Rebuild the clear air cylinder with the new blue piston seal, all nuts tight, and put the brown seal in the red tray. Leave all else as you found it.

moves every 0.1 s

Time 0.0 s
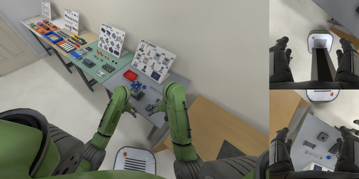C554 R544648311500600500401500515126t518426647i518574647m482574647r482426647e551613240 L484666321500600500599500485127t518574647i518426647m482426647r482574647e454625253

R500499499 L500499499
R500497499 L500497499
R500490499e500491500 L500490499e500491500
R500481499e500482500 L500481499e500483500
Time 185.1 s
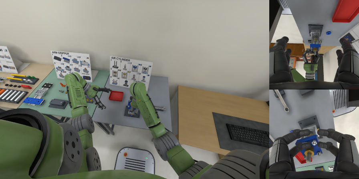C554 R506673331500600500449500414014t519485631i518515631m482516631r482484630e539629264 L447660345564576490515500599127t518574647i518426647m482426647r482574647e440614282

R497499494500544500500
R496499495500544500500
R495500495499544500500
R494500496499544501500
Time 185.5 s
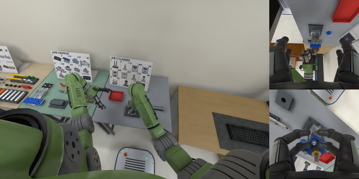C554 R503673330500600500408500461014t519485631i518515631m482516631r482484630e538631264 L447660345564576490515500599127t518574647i518426647m482426647r482574647e440614282

R494499497500544500500
R494500498500543500500
R496500499500534500500
R499499499500518501500
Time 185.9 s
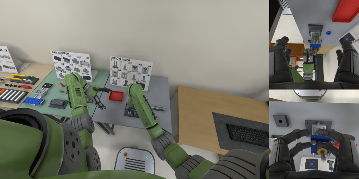C554 R501673329500600500401500514014t519485631i518515631m482516630r482484630e536633264 L447660345564576490515500599127t518574647i518426647m482426647r482574647e440614282

hold
hold
hold
Rt500506500i500495500m500495500r500505500
hold
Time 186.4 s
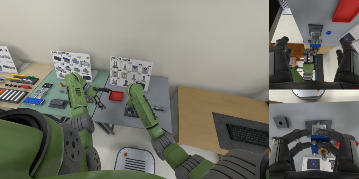C554 R501673329499600500401499515013t519486631i518515631m482515630r482485630e537633264 L447660345564576490515500599127t518574647i518426647m482426647r482574647e440614282

Ri500495500m500495500r500505500
Rt500503500i500495500m500495500r500501500
R500500498t500503500i500495500m500500499r500500499
Rt500503500i500495500m500500499r500500499
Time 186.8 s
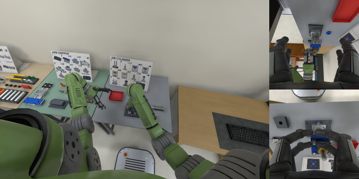C554 R501673329499600500401499515000t519492631i518508631m482512631r482486631e537633264 L447660345564576490515500599127t518574647i518426647m482426647r482574647e440614282

Rt500504500i500496500
Rt500501498i500497497m500496498r500504498
Rt499507494i500487491m500486492r500514492
Rt499514488i500478481m500476483r500524483
R501499499t500518484i500473475m500469475r500531475
Rt500518485
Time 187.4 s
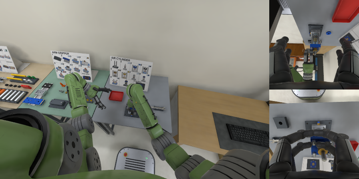C554 R501673329499600500401499515000t518495629i518504629m482512630r482486630e537633264 L447660345564576490515500599127t518574647i518426647m482426647r482574647e440614282

R503499499500490500500t500517486i500474477
R505499499500474500500
R507499499500461500500
R508499501501457500500t501517486
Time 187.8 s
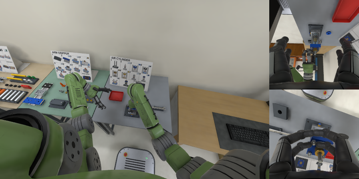C554 R503673329499600500403499476000t518495629i518504629m482512631r482486631e537633264 L447660345564576490515500599127t518574647i518426647m482426647r482574647e440614282

R507500502501457500500
R507500503501456499500m500469474
R506500504500456499500
R505500505500456500500
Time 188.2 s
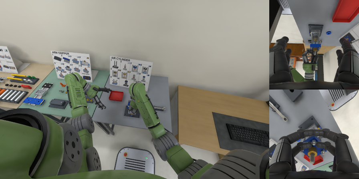C554 R505673331500600500436500423000t519495629i518504629m482512631r482486631e538631264 L447660346564576490515500599127t518574647i518426647m482426647r482574647e440614282

R505500506500457500500
R504500506501457500500
R503500505501466500500
R501500503501482500500
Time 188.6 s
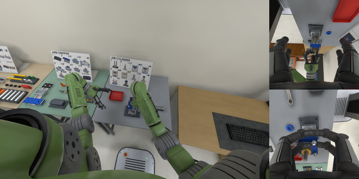C554 R506673333499600500484500401000t519495629i518504629m482512631r482487631e539628265 L447660346564576490515500599127t518574647i518426647m482426647r482574647e440614282

R501500501
hold
R501500500500501499500
hold
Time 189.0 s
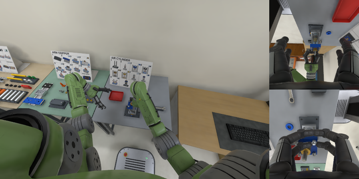C554 R506673333500600500486500401000t519495629i518504629m482512631r482487631e538628265 L447660346564576490515500599127t518574647i518426647m482426647r482574647e440614282

hold
Rt499515488i500476480m500471477r500529477
Rt499506495i500489491m500482488r500518488
Rt500494500i500505499m500497497r500504497
Rt500490502i500511502m500503500r500498500
Rm500504500r500497500
